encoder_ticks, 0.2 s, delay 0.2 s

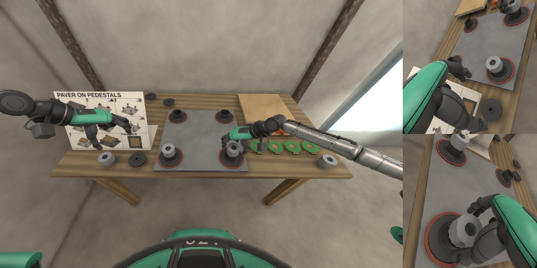R joints 53 56 -70 100 83 -47 -29, 466 -150 78, 0 0 -100, 45 90 0, 77, tips 15 1 124, 23 92 126, 6 92 125, -10 41 66, -22 39 59. L joints 94 94 -95 123 100 -50 -21, 400 298 232, 0 0 -100, -71 70 0, 84, tips 15 2 124, 23 -96 126, 6 -96 125, -10 -40 66, -21 -39 59. Torso joints 310. Base. Head 0 45. Camera 107 0 586, 66 0 -75, 0 -100 0
2656,2682,1252,3186,2997,1517,1716,77,15,1,124,23,92,126,6,92,125,-10,41,66,-22,39,59,3118,3120,962,3447,3181,1475,1814,84,15,2,124,23,-96,126,6,-96,125,-10,-40,66,-21,-39,59,310,0,0,2048,2047,2560

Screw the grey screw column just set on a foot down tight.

2688,2589,1277,3029,3187,1316,1280,77,15,1,124,23,92,126,7,92,125,-10,41,67,-22,39,59,3118,3120,962,3447,3182,1475,1814,84,15,3,124,23,-96,126,6,-97,125,-10,-40,66,-21,-39,59,310,0,0,2048,2048,2560
